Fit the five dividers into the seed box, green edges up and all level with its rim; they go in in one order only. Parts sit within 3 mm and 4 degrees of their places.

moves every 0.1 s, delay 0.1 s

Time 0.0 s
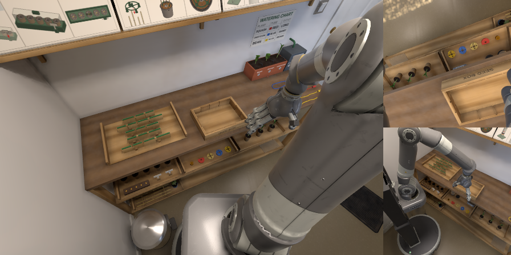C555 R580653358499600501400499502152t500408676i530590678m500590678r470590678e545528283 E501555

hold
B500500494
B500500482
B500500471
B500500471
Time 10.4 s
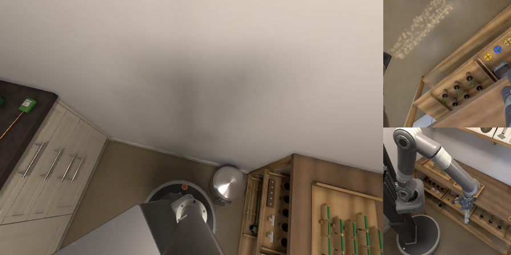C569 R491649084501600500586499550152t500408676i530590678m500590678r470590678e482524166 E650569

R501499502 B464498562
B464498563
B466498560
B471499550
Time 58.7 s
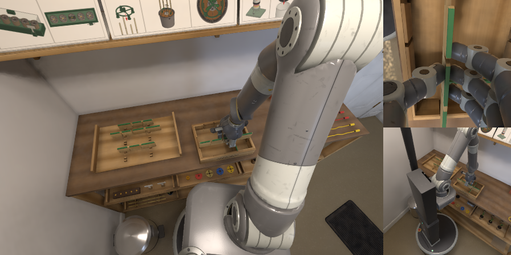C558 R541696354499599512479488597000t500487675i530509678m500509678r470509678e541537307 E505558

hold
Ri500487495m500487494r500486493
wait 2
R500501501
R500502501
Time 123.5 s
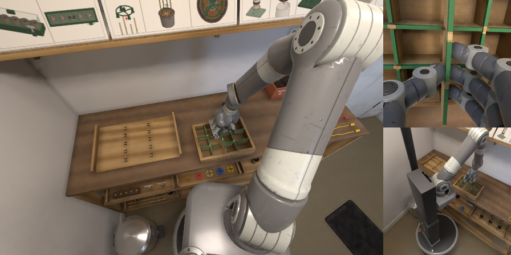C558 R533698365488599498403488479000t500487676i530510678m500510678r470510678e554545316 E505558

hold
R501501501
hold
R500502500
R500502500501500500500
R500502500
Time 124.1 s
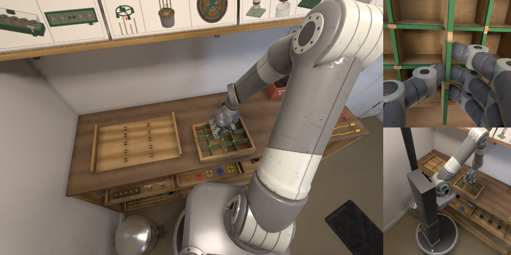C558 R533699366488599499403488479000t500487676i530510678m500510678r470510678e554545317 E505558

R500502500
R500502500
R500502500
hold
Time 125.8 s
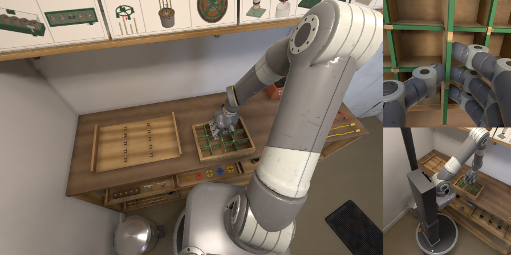C558 R533702366488599499403488479000t500487676i530510678m500510678r470510678e554547319 E505558

R499502500
R500502500
R501504500
R501504500
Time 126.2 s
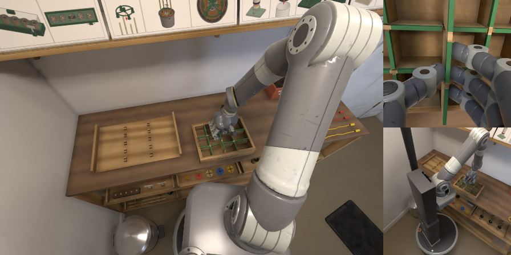C558 R533703366488599499403488479000t500487676i530510678m500510678r470510678e554548320 E505558

R500504500
R500504499
R500504499
R500504500
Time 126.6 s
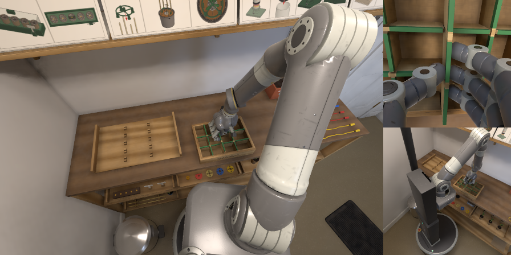C558 R533705366488599499403488479000t500487676i530510678m500510678r470510678e555549322 E505558

R500504500
R500504500
R500504500
R500504500
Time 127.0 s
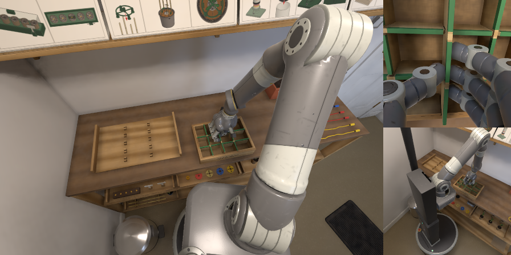C558 R533707366488599499403488479000t500487676i530510678m500510678r470510678e554550323 E505558

R500504500
R500504500
R501504500
R501503501
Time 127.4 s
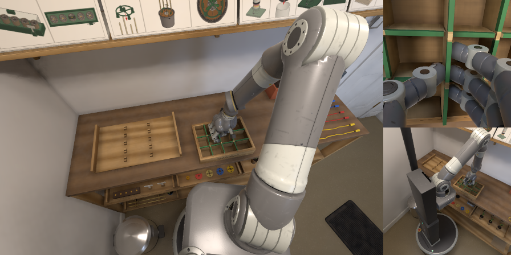C558 R533708366488599499403488479000t500487676i530510678m500510678r470510678e555551324 E505558

R500503501
R499504501
R499504500
R499503500
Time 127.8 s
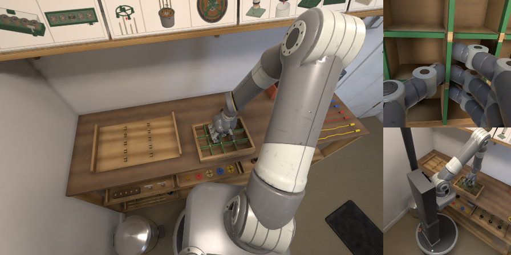C558 R533710366488599499403488479000t500487676i530510678m500510678r470510678e555552325 E505558

R500503500
R500503501
R500502501
hold
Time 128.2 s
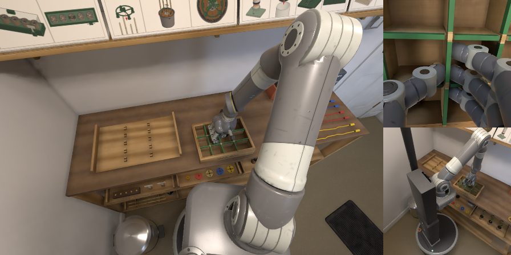C558 R533711366488599499403488479000t500487676i530510678m500510678r470510678e555553326 E505558

R500501501
hold
hold
R500500500
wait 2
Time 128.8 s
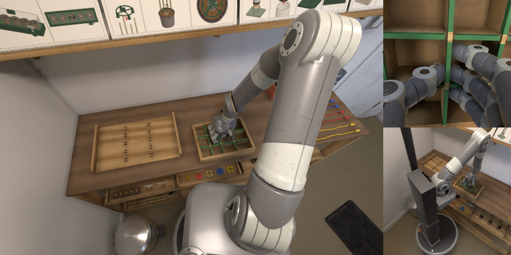C558 R533711366488599499403488479000t500487676i530510678m500511678r470510678e554553326 E505558

hold
Rt500517492i500490496m500491496r500490495
Rt500507497i500496498m500496498r500496498
Rt500499500i500501500m500501500r500501500
Rt500498500i500502500m500502500r500502500
Rt500497500i500503500m500503500r500503500
Rt500496500i500504500m500504500r500504500
Rt500494500i500505500m500505500r500506500
Rt500494500r500504500
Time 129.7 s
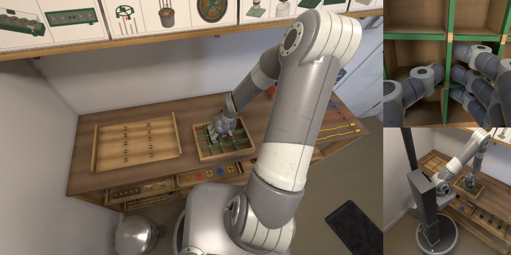C558 R533711366488599499403488479009t500483676i530515678m500515678r470515678e555553326 E505558

Rt500494500
Rt500495500
hold
hold
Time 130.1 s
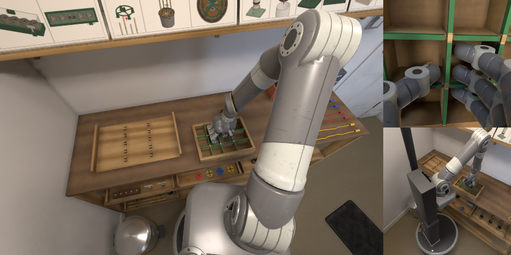C558 R533711366488599499403488479016t500478675i530517678m500517678r470517678e555553326 E505558

hold
Rt500499501
R501501501t500500501
hold
Rt500501501
hold
Rt500501500
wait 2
R499500500t500501500
R499500499
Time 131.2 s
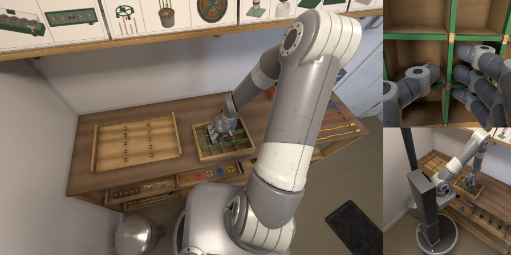C558 R533711366488599499403488480015t500479676i530517678m500517678r470517678e555553326 E505558

R499499498
R499497499
R500496499
R500496499
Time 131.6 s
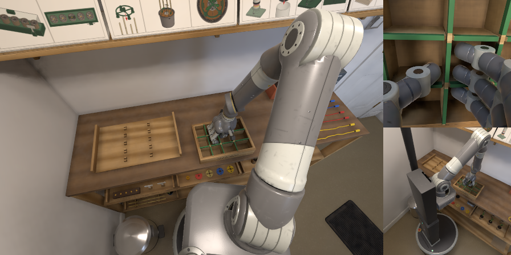C558 R533710365488599499403488479014t500480676i530517678m500517678r470517678e555552325 E505558

R500496499499500500500
R500496499
R500496500
R500496500
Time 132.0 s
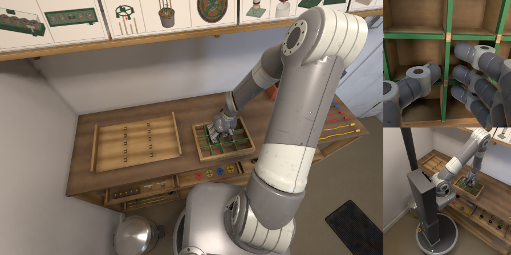C558 R533708365488599499403488479014t500480676i530517678m500517678r470517678e555551324 E505558

R500497501
R500497501
R500496501
R500496500
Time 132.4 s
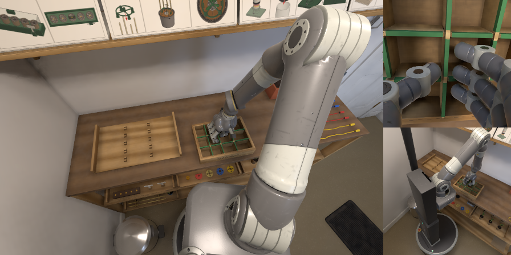C558 R533706366488599499403488479014t500480676i530517678m500517678r470517678e555550323 E505558

R500497499
R500498499
hold
hold
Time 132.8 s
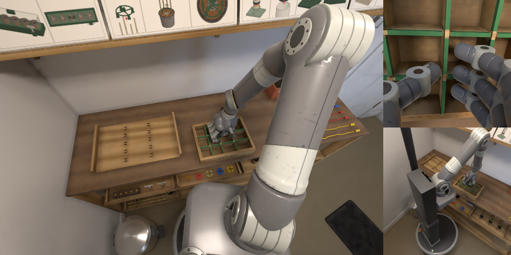C558 R533706365488599499403488479014t500480676i530517678m500517678r470517678e555549322 E505558

hold
R501497500
R501493500
R500488500
R499485500
R499482500
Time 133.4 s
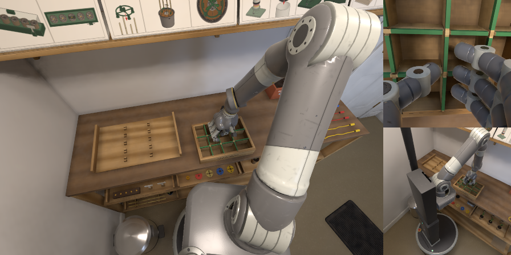C558 R533702365488599499403488479014t500480676i530517678m500517678r470517678e555546318 E505558

R501479500t500497500i500504500m500504500r500504500
R502476500
R503473499
R505473497500500499500t500494500i500506500m500506500r500506500
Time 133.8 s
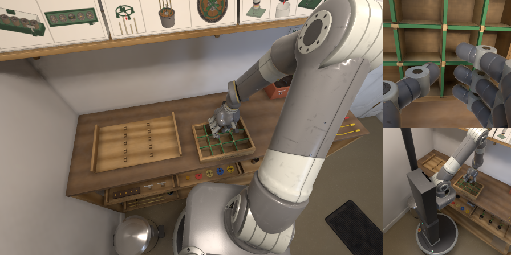C558 R533692365488599499403488479020t500478676i530520678m500520678r470520678e554540310 E505558

R507475495t500497500i500503500m500503500r500503500
R510477495500499500500t500490500i500510500m500510500r500510500
R512479496t500497500i500503500m500503500r500503500
R512480494499499499500t500490500i500510500m500510500r500510500
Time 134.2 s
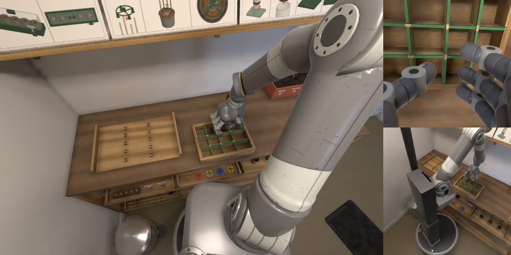C558 R537681363489599500403489478033t500471676i530527678m500527678r470527678e554535300 E505558

R513480492t500497499i500503500m500502500r500502500
R515481491500499499500t500490500i500510500m500510500r500510500
R518483491500498499500t500497500i500502500m500502500r500502500
R519485492500498499500t500490500i500509500m500510500r500510500
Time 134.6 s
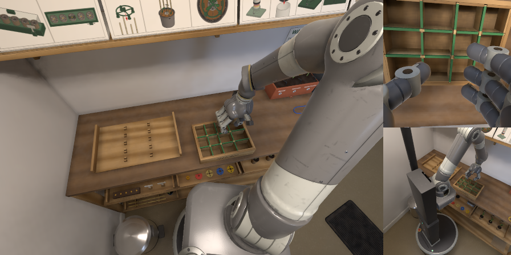C558 R543672360490600500403490477047t500464676i530535679m500534678r470535678e552531291 E505558

R519486491500499499500t500497500i500502500m500503500r500503500
R519486490500499499500t500489500i500510500m500510500r500510500
R520487490500498498500t500497500i500503500m500503500r500502500
R522488490t500489500i500510500m500510500r500510500
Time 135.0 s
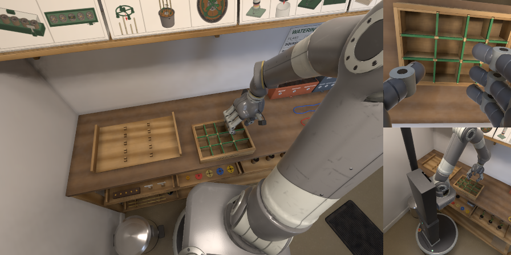C558 R552665356492600500404492474062t500457676i530541679m500542678r470542679e550528283 E505558

R523489491500499499500t500497500i500503500m500503500r500503500
R524490491500498498500t500489500i500510500m500510500r500510500
R524492491t500496500i500503500m500503500r500503500
R523492490500499499500t500489500i500511500m500510500r500510500
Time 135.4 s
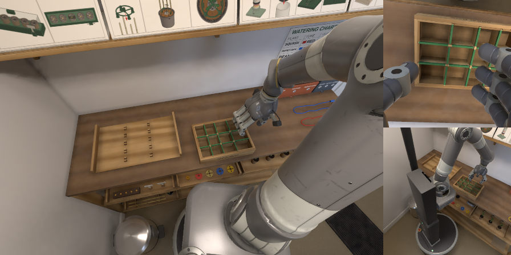C558 R562661352494600500404494472077t500449676i530549679m500549678r470549679e549527278 E505558

R523492490500498498500t500496500i500504500m500503500r500504500
R523493490t500489500i500511500m500511500r500511500
R522494490500499498500t500495499i500504499m500504499r500504499
R522495491500499498500t500488499i500511499m500511499r500511499
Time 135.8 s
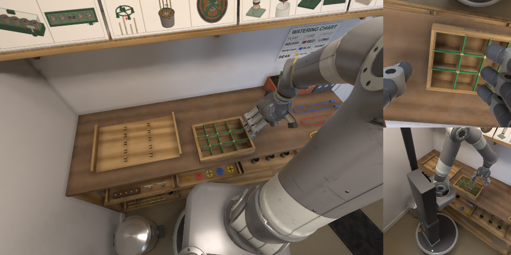C558 R573657347496600500405496470094t500441676i530558679m500558678r470558679e548526274 E505558

R520496491500498499500t500496500i500504500m500504500r500504500
R517497492t500489500i500511500m500511500r500511500
R514498494500499499500t500498500i500501500m500501500r500501500
R510498495t500491500i500508500m500508500r500508500
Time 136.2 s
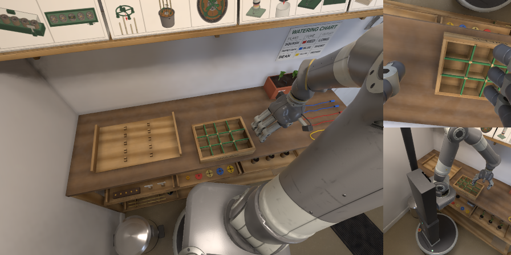C558 R581656343497600501405497468112t500432676i530567679m500567678r470567678e548526273 E505558

R507498496t500485500i500514500m500514500r500514500
R504499498500500499500t500477500i500522500m500517501r500523500
Rt500483500m500518500r500516500
Ri500509499r500509499
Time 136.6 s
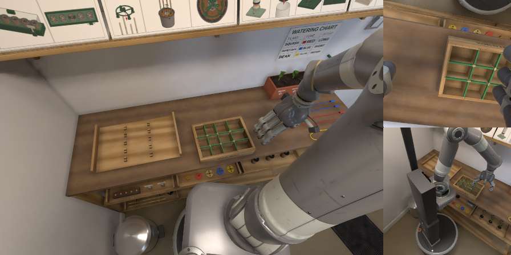C558 R584655342498600501406499467146t500414677i530586679m500583679r470586679e548525272 E505558

Rt500496500
hold
Rt500499499
hold
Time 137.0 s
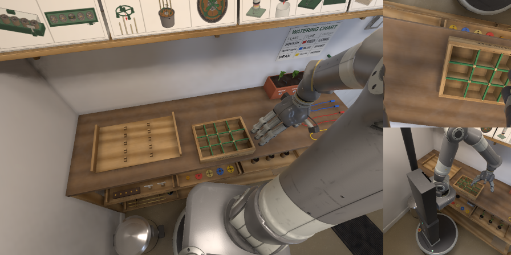C558 R584655342498600501406499467152t500407676i530590678m500591678r470590678e548525272 E505558

hold
hold
Rt500499500
hold
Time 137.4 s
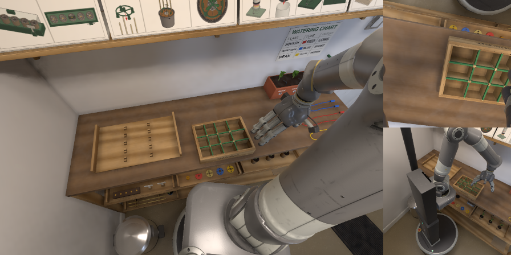C558 R584655342498600501406499467152t500408676i530590678m500591678r470590678e548525272 E505558

hold
hold
hold
hold
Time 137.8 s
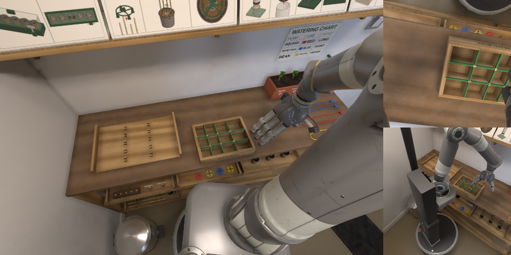C558 R584655342498600501406499467152t500407676i530590678m500591678r470590678e548525272 E505558

hold
hold
hold
hold
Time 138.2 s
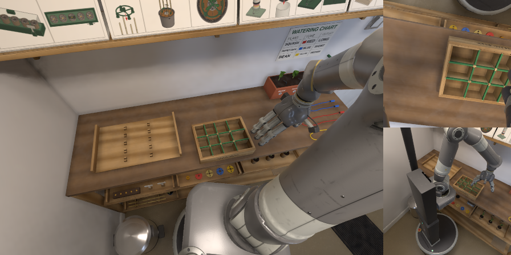C558 R584655342498600501406499467152t500407676i530590678m500591678r470590678e548525272 E505558

done
